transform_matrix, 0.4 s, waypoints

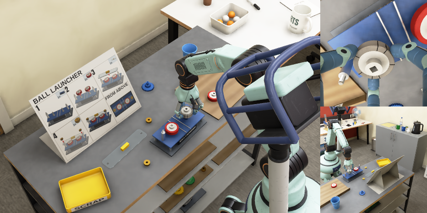R 398 -148 98, -1 0 -100, 95 31 -1, 50, tips 0 -33 146, 29 16 146, -29 16 146. Base. Camera -67 864 1367, 34 -58 -75, -87 -49 -2
matrix: -0.311 0.950 -0.011 0.398 0.950 0.311 0.004 -0.148 0.007 -0.009 -1.000 0.098; gripper: 0.050; thumb: 0.000 -0.033 0.146; index: 0.029 0.016 0.146; middle: -0.029 0.016 0.146
base: 0.000 0.000 0.000

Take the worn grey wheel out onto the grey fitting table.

matrix: -0.311 0.950 -0.011 0.451 0.950 0.311 0.004 -0.168 0.007 -0.009 -1.000 0.142; gripper: 0.035; thumb: 0.000 -0.018 0.140; index: 0.010 0.006 0.139; middle: -0.009 0.005 0.138
